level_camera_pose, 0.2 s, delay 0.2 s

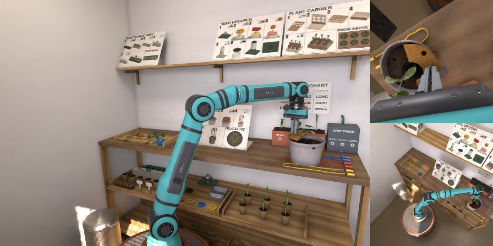R 575 342 1207, -7 100 -6, -72 -1 69, 5. Base. Camera 501, -1 22 98, 100 5 0
R644586552493600494428499569005 B500500500

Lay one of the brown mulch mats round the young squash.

R646589549494600494428500569005
